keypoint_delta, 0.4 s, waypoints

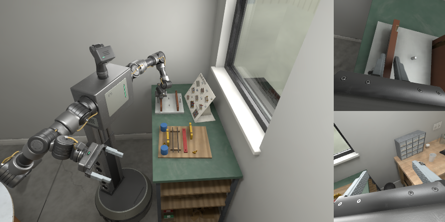R -204 673 497, 93 31 -20, -21 1 -98, 110. L -55 1163 1688, -2 79 61, 100 0 3, 22. Base. Camera 1229, 0 62 78, 100 0 0

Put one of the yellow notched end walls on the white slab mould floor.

R500500500 L502438486530501494502501505
